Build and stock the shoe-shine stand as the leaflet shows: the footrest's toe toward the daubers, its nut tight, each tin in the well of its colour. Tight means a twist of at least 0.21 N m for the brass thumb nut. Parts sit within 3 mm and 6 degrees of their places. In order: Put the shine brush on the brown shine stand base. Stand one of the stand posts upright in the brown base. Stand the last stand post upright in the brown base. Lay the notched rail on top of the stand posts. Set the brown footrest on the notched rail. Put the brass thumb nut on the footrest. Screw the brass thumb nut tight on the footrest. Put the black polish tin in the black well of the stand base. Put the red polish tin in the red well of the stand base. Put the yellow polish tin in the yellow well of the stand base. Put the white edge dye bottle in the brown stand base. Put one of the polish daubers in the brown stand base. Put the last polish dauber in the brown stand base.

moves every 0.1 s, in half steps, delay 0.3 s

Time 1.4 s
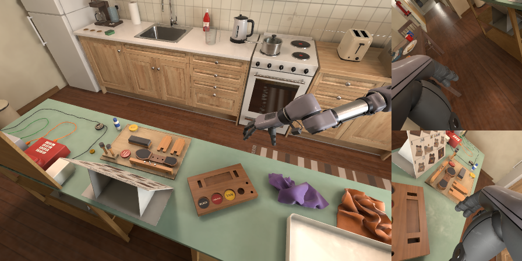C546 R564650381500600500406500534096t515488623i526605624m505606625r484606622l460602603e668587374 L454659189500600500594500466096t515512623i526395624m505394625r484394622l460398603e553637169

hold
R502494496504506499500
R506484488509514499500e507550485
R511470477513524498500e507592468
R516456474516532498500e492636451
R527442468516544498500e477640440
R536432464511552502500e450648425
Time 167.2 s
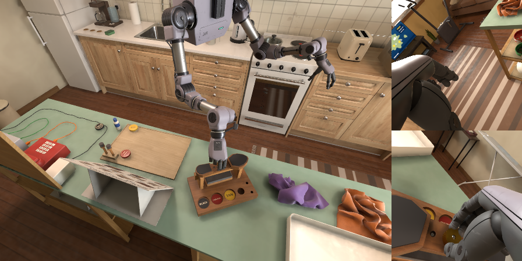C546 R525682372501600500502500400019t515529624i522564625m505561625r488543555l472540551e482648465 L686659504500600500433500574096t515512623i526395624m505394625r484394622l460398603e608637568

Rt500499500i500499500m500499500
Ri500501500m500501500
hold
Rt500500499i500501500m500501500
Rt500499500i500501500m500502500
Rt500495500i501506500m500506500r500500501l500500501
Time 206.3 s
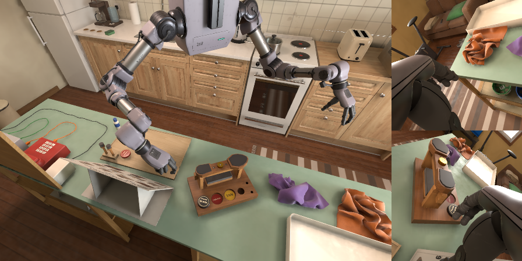C546 R453673367500600500595500468064t515507625i524586626m505586625r489540566l473538560e390619450 L663659427500600500456500590096t515512623i526395624m505394625r484394622l460398603e603637509

B445477452
B453480458
B464485468
B475490477
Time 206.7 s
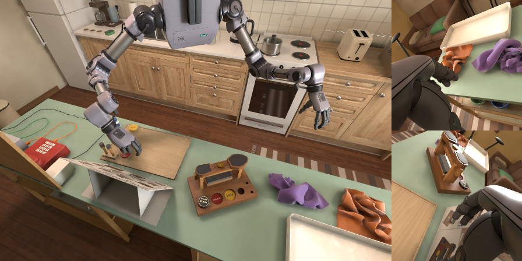C546 R411673394500600500589500454064t515507625i524586626m505586625r489540566l473538560e363619485 L628659422500600500470500595096t515512623i526395624m505394625r484394622l460398603e582637512

B488495488
hold
hold
hold
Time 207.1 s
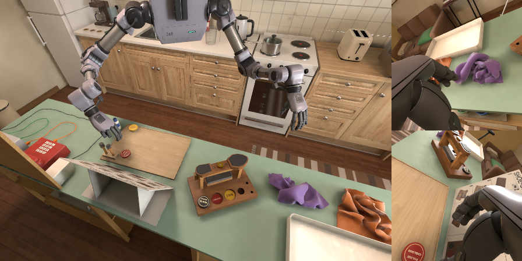C546 R390673413500600500585500447064t515507625i524586626m505586625r489540566l473538560e352619503 L608659422500600500478500598096t515512623i526395624m505394625r484394622l460398603e572637515

hold
hold
hold
R500520500t500498500i500502500m500502500
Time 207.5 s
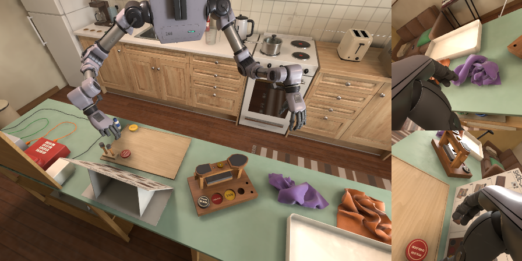C546 R390673413500600500585500447064t515507625i524586626m505586625r489540566l473538560e352619503 L608659421500600500478500598096t515512623i526395624m505394625r484394622l460398603e572637515

R501544502
R502566503
R500576503m500501500
R501576502
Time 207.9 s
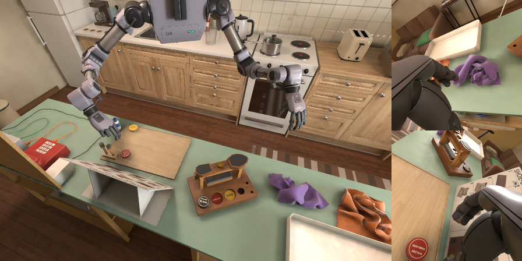C546 R390677413500600500585500447067t515506625i524588626m505587625r489540566l473538560e355622503 L608659421500600500478500598096t515512623i526395624m505394625r484394622l460398603e572637515

R501572502
R501562502
R500550503
R500528500
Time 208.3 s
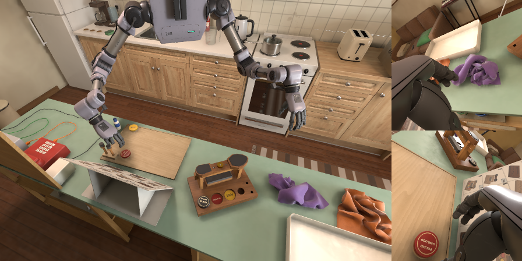C546 R390691413501600500585499447068t514506625i524588626m505588625r489540566l473538560e361630504 L608659421500600500478500598096t515512623i526395624m505394625r484394622l460398603e572637515

hold
hold
hold
hold
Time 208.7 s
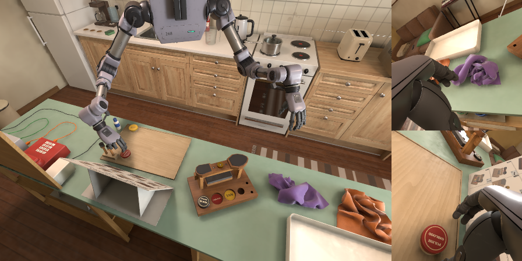C546 R390699413500600500585500447068t514506625i524588626m505588625r489540566l473538560e368635503 L608659421500600500478500598096t515512623i526395624m505394625r484394622l460398603e572637515

hold
R500500500500502500500
R502500499
hold
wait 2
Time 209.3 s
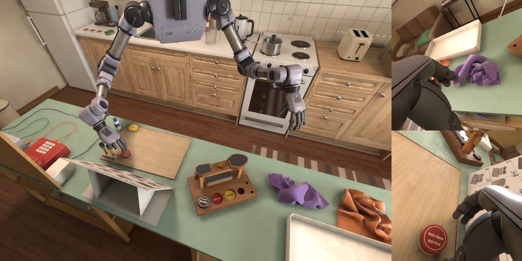C546 R390699413500600500584500446068t514506625i524588626m505588625r489540566l473538560e368635503 L608659421500600500478500598096t515512623i526395624m505394625r484394622l460398603e572637515

R507516500
R516534501
R521546502
R521546502
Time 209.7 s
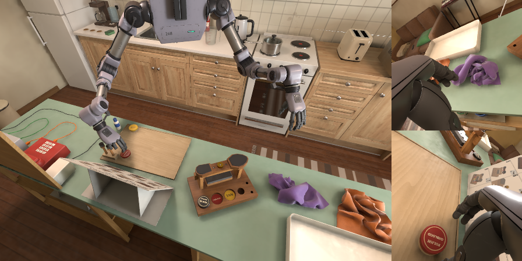C546 R391699413500600500584500446068t514506625i524588626m505588625r489540566l473538560e368635503 L608659421500600500478500598096t515512623i526395624m505394625r484394622l460398603e572637515

R514544499
R508542501
R503536500
R501528502
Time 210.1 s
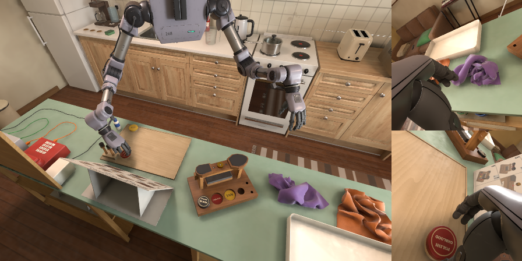C546 R395710413501600500584499446068t514506625i524588626m505588625r489540566l473538560e376641502 L608659421500600500478500598096t515512623i526395624m505394625r484394622l460398603e572637515

R500516500
hold
R500500500
hold
